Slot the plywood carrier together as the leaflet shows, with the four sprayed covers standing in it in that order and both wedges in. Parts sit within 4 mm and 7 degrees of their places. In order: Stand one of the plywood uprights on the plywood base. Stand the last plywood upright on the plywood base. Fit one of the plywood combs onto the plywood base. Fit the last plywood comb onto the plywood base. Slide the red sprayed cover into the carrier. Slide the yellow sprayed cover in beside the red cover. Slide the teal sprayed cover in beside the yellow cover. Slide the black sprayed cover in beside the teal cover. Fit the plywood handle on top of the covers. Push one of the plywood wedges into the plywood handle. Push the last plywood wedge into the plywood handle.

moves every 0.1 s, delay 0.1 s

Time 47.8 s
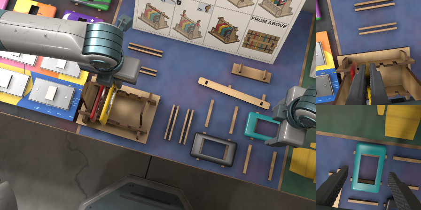C578 R583740284500600500473500404082e647665228 L480730311500600500596500473007e395658312

hold
hold
R499504499 L500502500
R499511499 L499505500
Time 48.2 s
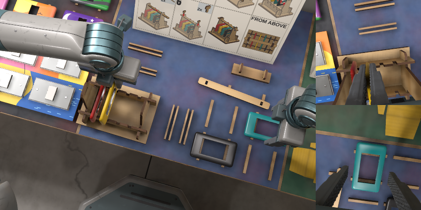C578 R582740284500600500473500404082e646665229 L480730311500600500596500472007e395658312

R499520499 L499510500
R499526499 L499512500
R499524499 L499512500
R499518499 L500510499
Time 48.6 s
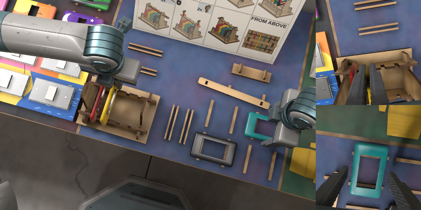C578 R582748284500600500473500404082e647669229 L479733311500600500596500473007e395660312

R499509499
L500502499
hold
hold
R500499499500500500460 L499500499500500500514
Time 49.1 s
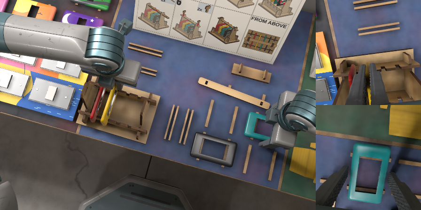C578 R582751284500600500473500404082e647671230 L480735311500600500596500473007e395661313

R500499499500500500460 L499500499500500500511
R500499499500500500460
R499499499500500500490
R499496499500500500490 L500498499
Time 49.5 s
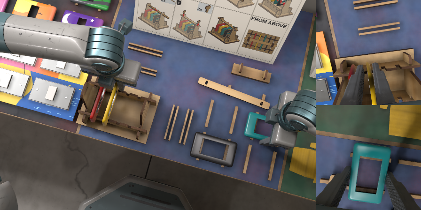C578 R582751284500600500473500404070e647671230 L479736311500600500596500473018e395661313

R499490500500500500490 L500495499
R497480500501499500500e499488500 L500489499
R493469500503496501500 L499482499e502489498
R480462501506489503500 L500476499e500485497
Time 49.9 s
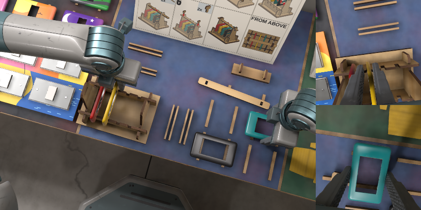C578 R582747284500600501474501403070e647670230 L480733311500600500596500472018e395661313

R462462504511479506500 L501471499500500499500e499483496
R447465505515470508500 L504468498499500496500
R438467507517466510500 L509467497498500492500
R436468506518465511500 L516466495496500486508
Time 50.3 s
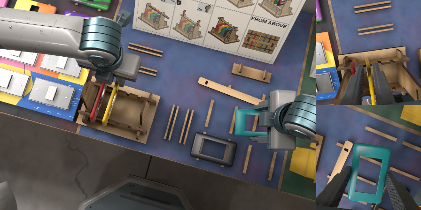C578 R565733286489598516505516401070e645663231 L481722311505600499596495472018e393654310

R435468505518465511500e493498512 L522465493494500480500
R435467504518464511500e493499513 L527465491493500475500
R435466503518464511500e490500516 L529465490492501473500
R435466502519464511500e490504517 L529465490492501473500
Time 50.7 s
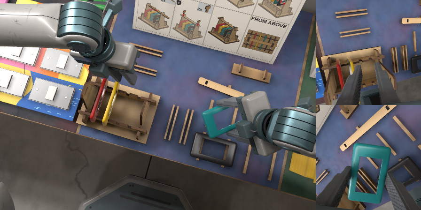C578 R545723288470592526538537415070e643662235 L489711308527596493592472473026e387655308

R435466502519464512500e489506519 L527467491492501475500
R438467501518465511500 L524470492493500477500
R443470501516468510500 L521474492494500480500
R450474500514472509500 L517478493496500483500
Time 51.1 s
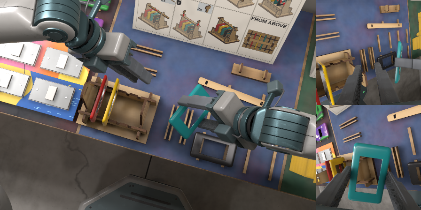C578 R523711289447581527563558449070e639663242 L498700306554583484579444477026e380661305

R458478499512477508500 L514482494497500487500
R469483499509483506500 L511486496497500490500
R479489498506489504500 L508490497498500493500
R488493499504494503500e496502505 L504494498
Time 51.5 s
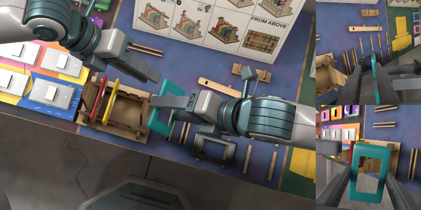C578 R509704289434572522568569476070e633666250 L503694304566573481570431479026e377665304

R495497499502497502500
hold
hold
R500499499
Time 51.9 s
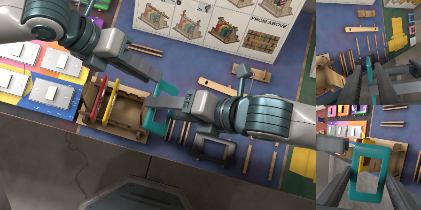C578 R507703289432570521567571480070e633667251 L503693304568571480568430480026e377666304

hold
L504502498
L510508496
L517516494
L522523493
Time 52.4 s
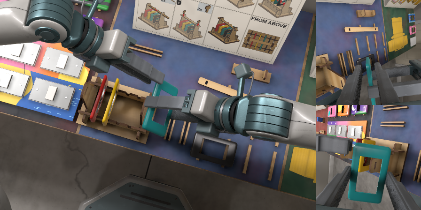C578 R506703289432570521568571480070e632667251 L505695303568571480568430480026e378666305

L522522493e517506511
L517517493e513503508
L511510495
hold
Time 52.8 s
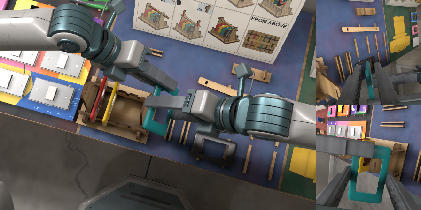C578 R507703289432570521567571480070e632666251 L512702301567571480568430480026e383668308

L502500499500500499474
L500499499
hold
hold
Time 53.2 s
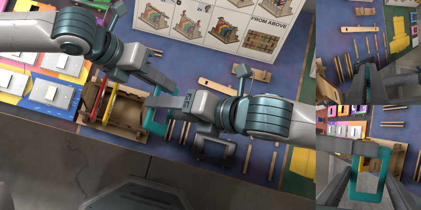C578 R506703289432571521568571480070e632667251 L513703301568571480568429480008e384668309

R500499499500500500514
R500499499500500500512
hold
hold
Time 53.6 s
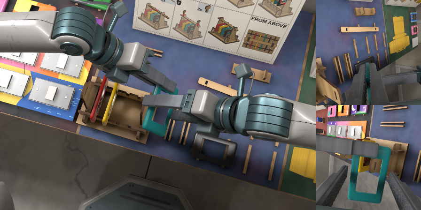C578 R506703289432571521568571480082e632666251 L513703301568570480568429480007e384668309

R502497498 L498499500500500502500
R507493496 L496499501501500505500
R514492494498503499500 L491499502503500511500
R522495491495510497500 L485500503505500518500
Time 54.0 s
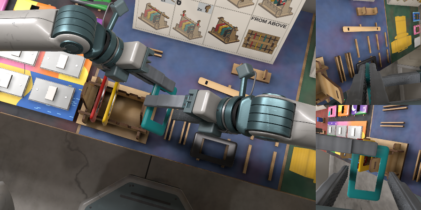C578 R508702289432571521568571480082e633666250 L512703301566573480570432479007e384668309

R528506489490519494500 L479500504507500524500
R531521487485529491500 L475499505508500528500
R531534486482536490500 L472498507509499530500
R530540486480539489500e493481504 L471498507509499531500e538454502
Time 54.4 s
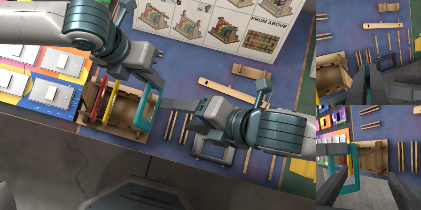C578 R518705285444579526564561453082e636662245 L505703303542590487586456475007e391657310

R530540485480540488500 L471500508509499530500
R531539484480540488500 L472503507508500526500
R531538483480539488500 L474512507506500520500
R531538482479539488500e484494517 L476523506504500514500
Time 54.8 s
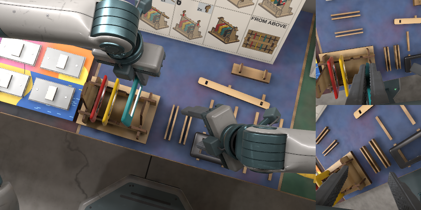C578 R530722279472593525533534412082e632655248 L494705307507600498596493472007e404642311

R530537482480538488500 L479533505502500508500
R528534483481536489500 L483540504
R524529484484531490500 L488542502
R519523485487525492500 L493541501
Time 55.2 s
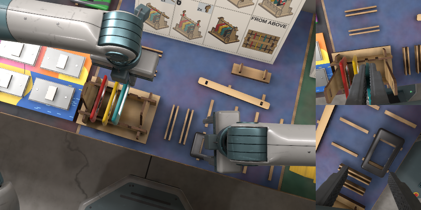C578 R540735273493599510493509401082e628656253 L488718308500600500596500472007e403648312

R514517488490519494500 L498535500
R509511492494513496500 L499527499
R506506495496508497500 L500516498
R503502497 L500507498
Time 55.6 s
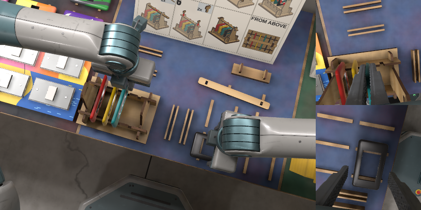C578 R544739270499600501475501403082e627657255 L487728309500600500596500472007e403653314

Le501499500
hold
hold
hold
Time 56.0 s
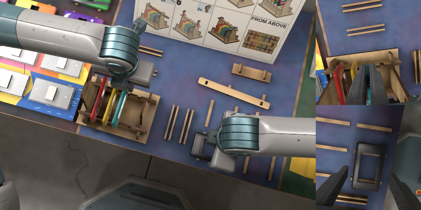C578 R545740270500600500473500404082e626658255 L487730308500600500596500472007e403654314

R499505499e500501501 L500501500
R499512499 L500504500
R500521499 L500510500
R500527499 L500513500
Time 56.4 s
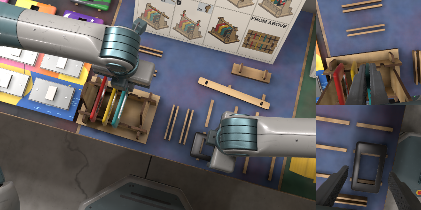C578 R544743270500600500474500404082e626658256 L487731309500600500596500472007e403654314

R500525499 L500513499
R500518499 L500510499
R500509499
L499502499
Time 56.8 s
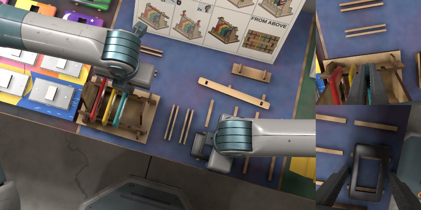C578 R544751270500600500474500404082e626665258 L487735309500600500596500472007e403657315

hold
hold
hold
R500499499500500500460 L500499499500500500514
R500499499500500500460 L500499499500500500511
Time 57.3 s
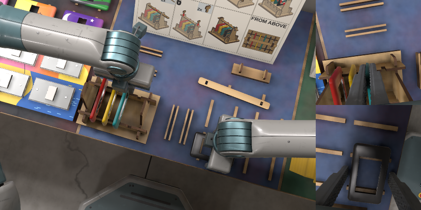C578 R545751270500600500474500404082e626665258 L487735309500600500596500472007e403657315

R500499500500500500460
R499499500500500500490
R499496499500500500490 L500498499
R499489499500500500490 L500494499
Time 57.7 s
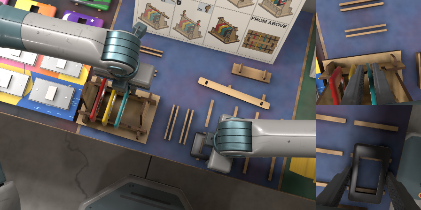C578 R545751270500600500473500404070e626665258 L487735309500600500596500472018e403657315

R498478500502498501500 L500487499
R495467503504494502500e501476493 L500478499
R488461507508485504500 L501471499500500499500
R478460513513474507500 L502466498500500497500
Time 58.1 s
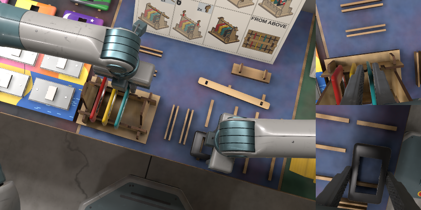C578 R544745270499600502476502403070e626661256 L487732309500600500596500472018e403655314

R469462518517466510500 L505465497498500493500
R465463520520461511500 L510463496496500487500
R463463520521460512500e511501488 L516462494494500480508
R462462519521459512500e513504487 L520461493492500474500e463511487
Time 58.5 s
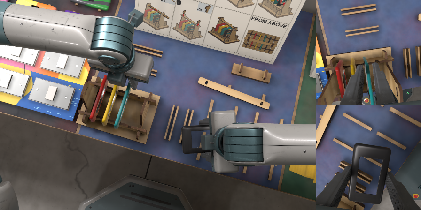C578 R535731276485597518512520403070e628656254 L489720308508600498596492473018e399651312

R461462518521459512500e512508489 L522460492492500471500
R461461517521459513500e512514490 L522461492492501470500
R463463516521461512500e511516493 L520464493492501473500
R466465514520463512500e507518496 L517469494493501476500
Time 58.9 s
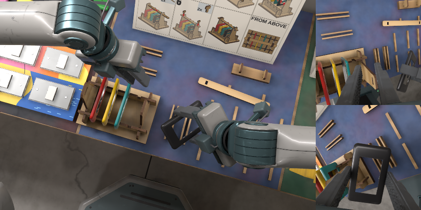C578 R521718283460587528552547428070e631657250 L496706306540591488587458475026e386655307

R471469511518468510500 L515473495494500480500
R476474509514473509500 L511478495495500483500
R481480506511479507500 L509483496497500488500
R487486503507486505500 L506489497498500492500
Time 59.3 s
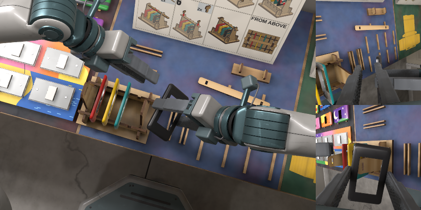C578 R509706288437574523567567469070e633664250 L502695304563575481572434479026e377663304

R493491501505492503500 L504493498499500495500
hold
R499498499
hold
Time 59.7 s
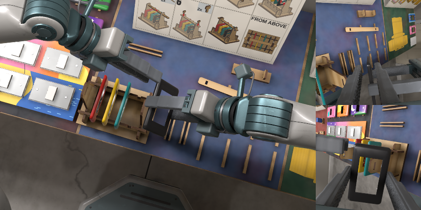C578 R506703289432570521567571480070e633665250 L503693304568571480568430480026e376664303

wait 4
R501500498
hold
hold
R500499499
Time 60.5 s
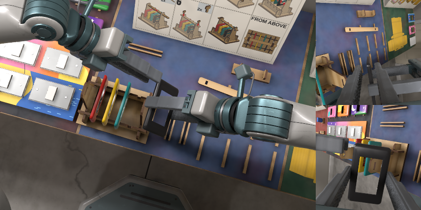C578 R507703289432570521567571480070e633665250 L503693304568571480568429480026e376665303

hold
L501500498
L507505496
L514512494
L521520492
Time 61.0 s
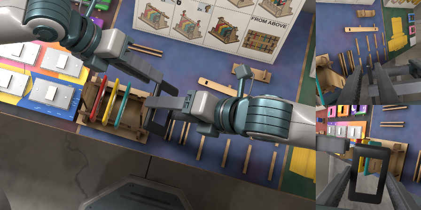C578 R506703289432570521567571480070e633665250 L505694303568571480568429479026e377665304

L525524491
L521521492
L515515494
L508507496
